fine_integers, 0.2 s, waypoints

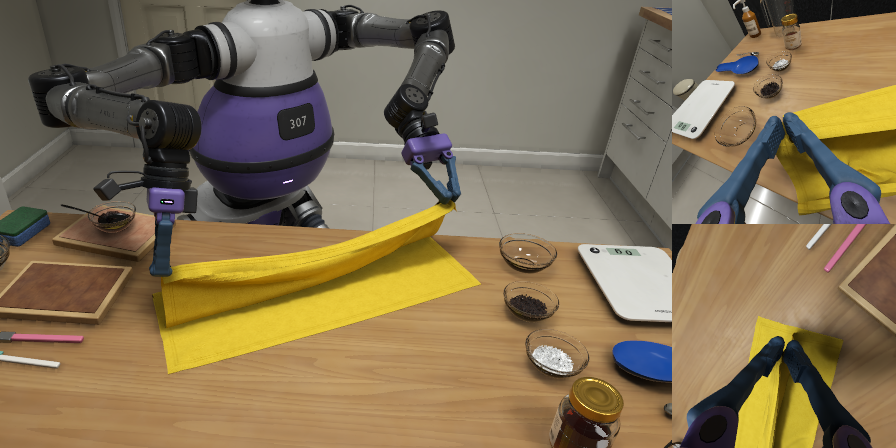R 571 -565 869, 24 -32 -92, -89 30 -34, 2. L 717 -70 886, 82 -26 -50, -31 -95 0, 2. Camera 1231 -802 1356, -64 56 -53, 65 76 2
57067,-56524,86909,-17318,25211,-6374,233,71710,-7030,88574,25644,-4057,14789,169

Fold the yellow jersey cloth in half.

54981,-56071,89329,-17659,25529,-5760,563,69694,-6748,91211,25855,-4342,14307,470
